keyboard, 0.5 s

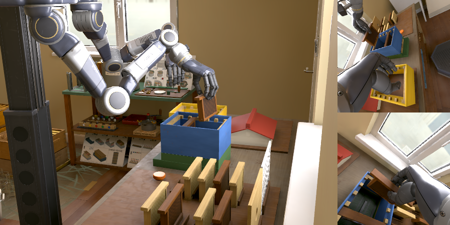R 126 342 1358, 12 99 -9, 92 -15 -37, 12, tips 15 33 124, 21 60 126, 4 59 125, -13 58 121, -27 57 109. L 2 363 1705, 0 100 -1, -14 1 99, 29, tips 15 -25 124, 21 -69 126, 4 -69 126, -12 -69 121, -28 -71 109. Base. Camera 605, -1 28 96, 100 2 0

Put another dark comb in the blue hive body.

R> a2 f15 w1 q4 j3 x12 L> x1
